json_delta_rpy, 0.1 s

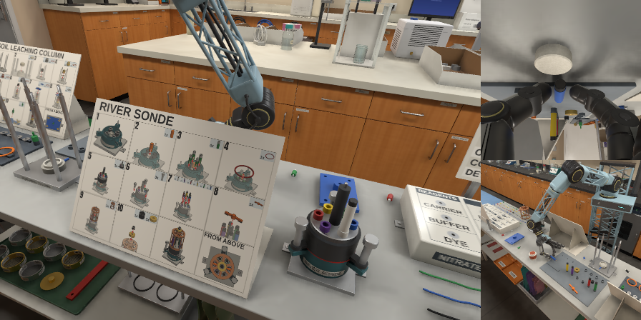R 713 -227 29, 18 63 -76, -95 31 3, 23, tips 0 -25 176, 30 120 162, 0 22 178, -30 122 159. Base. Camera 3 -413 480, 86 6 -51, 11 -99 6

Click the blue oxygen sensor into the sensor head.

{"arm": {"position": {"x": -0.1, "y": 0.1, "z": -0.9}, "index": {"index_x": 0.0, "index_y": -1.1, "index_z": 0.9}}}
